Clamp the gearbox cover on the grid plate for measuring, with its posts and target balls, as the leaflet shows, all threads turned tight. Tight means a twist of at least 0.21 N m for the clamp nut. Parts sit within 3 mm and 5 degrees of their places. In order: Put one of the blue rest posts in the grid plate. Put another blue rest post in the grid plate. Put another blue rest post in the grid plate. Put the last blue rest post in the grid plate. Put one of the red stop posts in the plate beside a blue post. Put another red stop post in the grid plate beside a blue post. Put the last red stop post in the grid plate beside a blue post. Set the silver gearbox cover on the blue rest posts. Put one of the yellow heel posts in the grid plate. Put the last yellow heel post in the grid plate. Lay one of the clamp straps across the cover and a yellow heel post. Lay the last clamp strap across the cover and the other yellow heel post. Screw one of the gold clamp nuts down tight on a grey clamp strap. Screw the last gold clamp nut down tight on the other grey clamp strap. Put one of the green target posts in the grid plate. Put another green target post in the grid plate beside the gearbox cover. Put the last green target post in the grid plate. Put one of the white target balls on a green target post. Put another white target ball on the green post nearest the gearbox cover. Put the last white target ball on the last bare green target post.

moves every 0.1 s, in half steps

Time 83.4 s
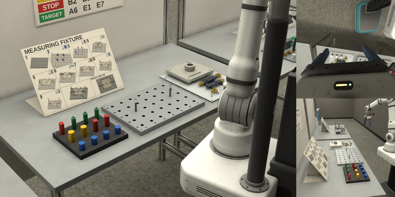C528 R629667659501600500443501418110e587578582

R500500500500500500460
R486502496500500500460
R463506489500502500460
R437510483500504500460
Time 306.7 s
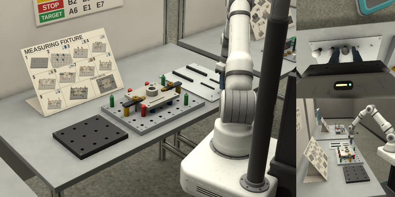C528 R593731701500600500424500435039e585608635

hold
hold
hold
hold
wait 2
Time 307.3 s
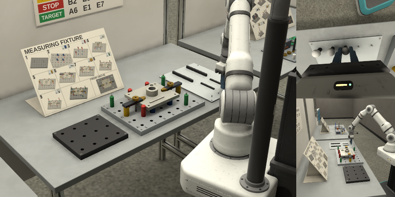C528 R593731701500600500424500435023e585608635

R500478500
R497456499
R481436494
R460432486
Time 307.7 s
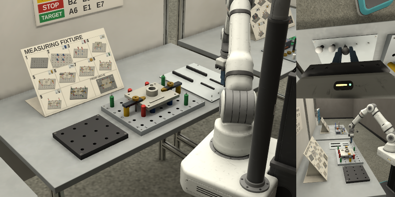C528 R592724701500600500424500435023e584604631

R432438478
R410448470
R397460468
R395466467
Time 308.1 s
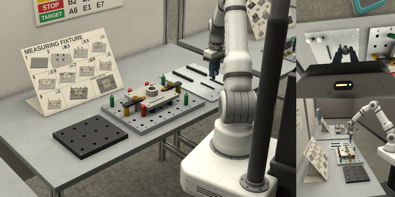C528 R575713696500600500424500435023e576596623

R392474466
R391478464
R391482464
R391484464
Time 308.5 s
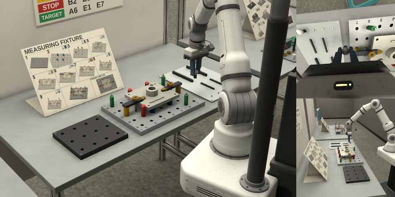C528 R553708689500600500424500435023e566592616

R391486464
R389488465
R389490465500500500500
R389492465
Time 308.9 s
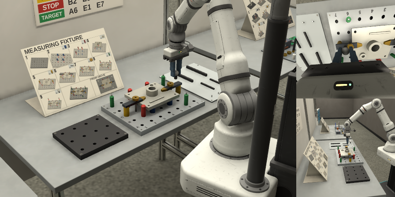C528 R531705681500600500424500435023e557591612

R389494465
R390496467
R390498467
R389498465
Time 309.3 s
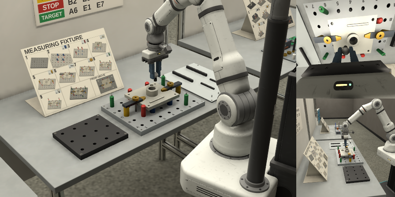C528 R508704674501600500424501435023e547592609

R391500464
R391502464
R389506465
R391508464
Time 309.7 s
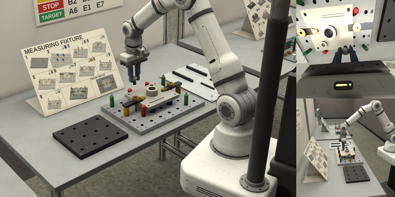C528 R488705668500600500424500435023e536596608

R399512468
R411516472
R432520478
R453522484
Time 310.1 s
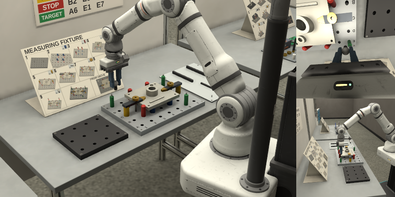C528 R467708661500600500424500435023e526602607

R476516491
hold
hold
hold
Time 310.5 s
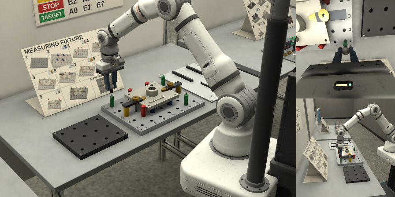C528 R464710660500600500424500435023e524604607

hold
R501504502
R503510501
R503514501
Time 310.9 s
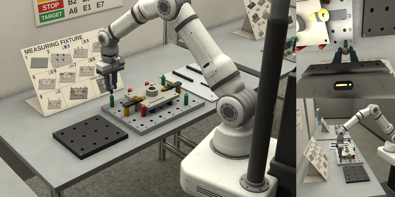C528 R464712660500600500424500435023e524604608

R500516500
R500516500
R500518500
R500514500
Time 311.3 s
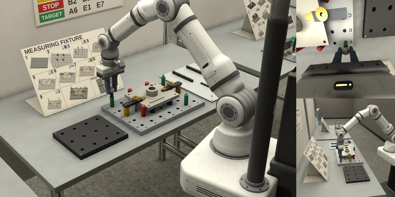C528 R464715660500600500424500435023e523605609

hold
hold
R500508500
R500514500
R500520500
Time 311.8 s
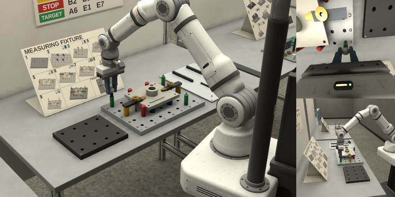C528 R464715660499600500424500435023e523606609

R500526500
hold
hold
R502514499
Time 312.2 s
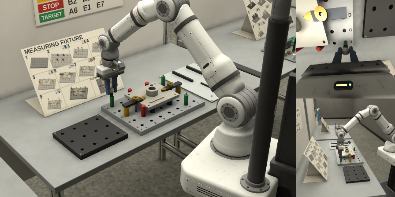C528 R464715660499600500424500435024e522606609

R502506499
hold
hold
R502504499499500498514
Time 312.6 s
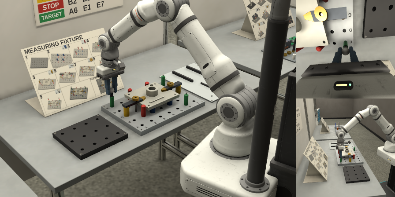C528 R464715660499600500424500435023e523606609

hold
hold
hold
hold
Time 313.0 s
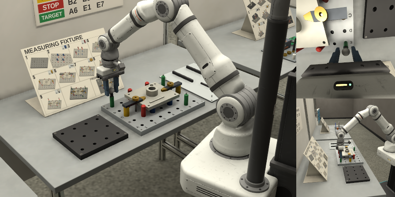C528 R464716660500600500424500435037e522606609

hold
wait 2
R500470500
R503438501500500500497
R516418505
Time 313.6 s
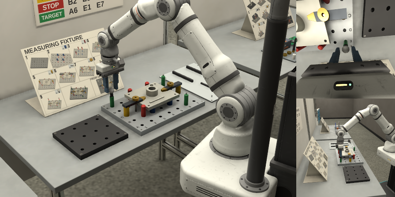C528 R464710660500600500424500435037e524604607

R537424511
R564438523
R588452532
R605470537
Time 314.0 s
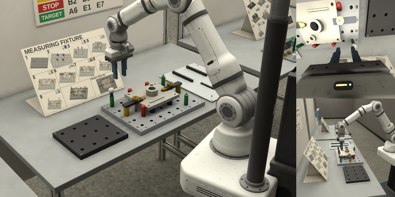C528 R476697664500600500424500435034e534596605

R610482540500500500500
R612494539
R612500539
R612504539
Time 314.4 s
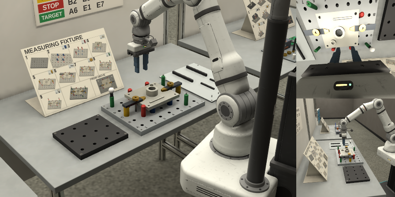C528 R496695671500600500424500435034e545591606

R610506540
R609510538
R609514538
R609516538
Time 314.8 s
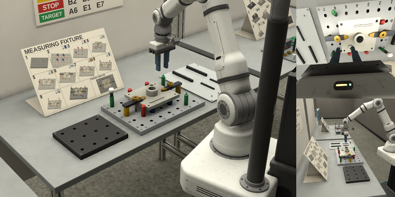C528 R518697679500600500424500435034e555590608

R610518540
R610520540
R609520538
R607522538
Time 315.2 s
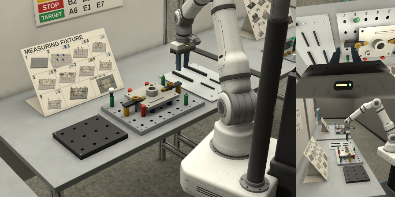C528 R544701688500600500424500435034e563591613

R607524538
R607526538
R607528538
R607530538
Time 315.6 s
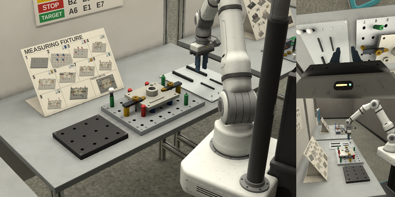C528 R566706696500600500424500435034e572595620

R607532537500500500500
R607534537
R605536537
R595536534
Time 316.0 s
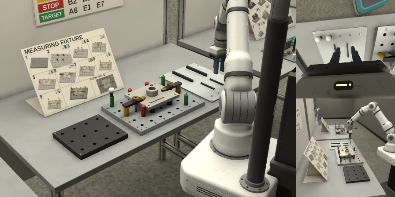C528 R588713704500600499424499435034e581601628

R583536530
R562536522
R543534515
R521520508
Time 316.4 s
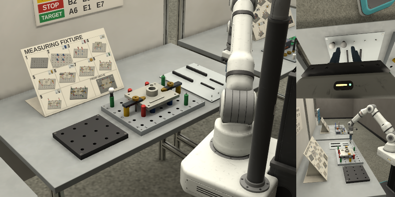C528 R600720708500600499424499435034e588608635

R508506504
R500500500
hold
hold
